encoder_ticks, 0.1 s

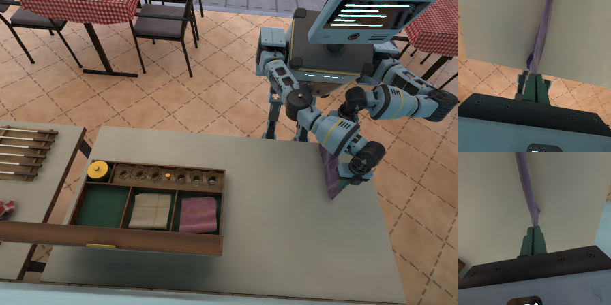R joints 123 -14 -78 34 78 -94 -132, 636 60 155, 11 0 -99, 1 100 0, 2. L joints 133 26 -91 122 100 -89 96, 384 63 157, 5 1 -100, 0 -100 -1, 2. Torso joints 368. Base. Camera 1032 -426 1022, -50 3 -86, -5 100 6
3444,1893,1155,2439,2936,975,541,2,3563,2341,1014,3435,3186,1041,3138,2,368,0,0,2048

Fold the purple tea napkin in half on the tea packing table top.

3446,1887,1156,2430,2935,976,539,0,3563,2348,1015,3438,3188,1038,3134,0,368,0,0,2048
